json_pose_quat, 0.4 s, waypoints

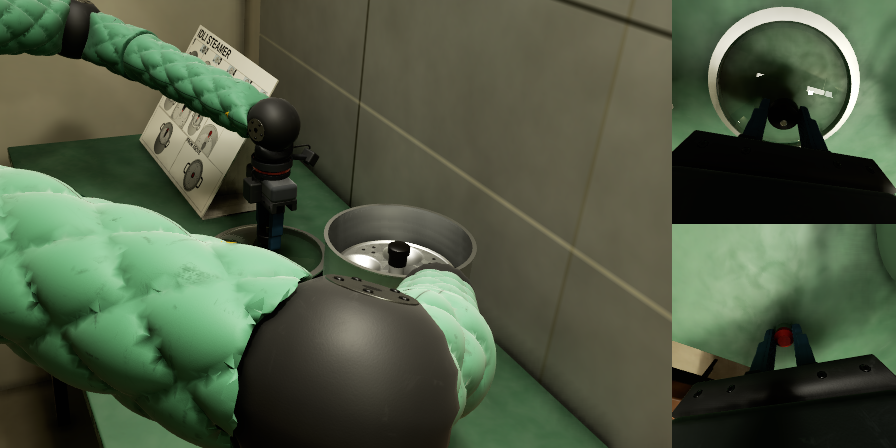R 679 -390 799, 0 0 -100, 78 62 0, 24. L 710 121 823, -1 0 -100, 0 -100 0, 39. Base. Camera 190 -975 1485, 46 76 -46, 88 -48 7
{"right": {"position": [0.679, -0.390, 0.799], "rotation": [0.001, -0.436, -0.900, -0.001], "gripper": 0.024}, "left": {"position": [0.710, 0.121, 0.823], "rotation": [0.000, 1.000, 0.002, -0.003], "gripper": 0.039}, "base": [0.000, 0.000, 0.000]}

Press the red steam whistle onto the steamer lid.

{"right": {"position": [0.679, -0.390, 0.829], "rotation": [-0.001, -0.440, -0.898, 0.000], "gripper": 0.000}, "left": {"position": [0.710, 0.121, 0.848], "rotation": [0.002, 1.000, 0.001, -0.001], "gripper": 0.000}}
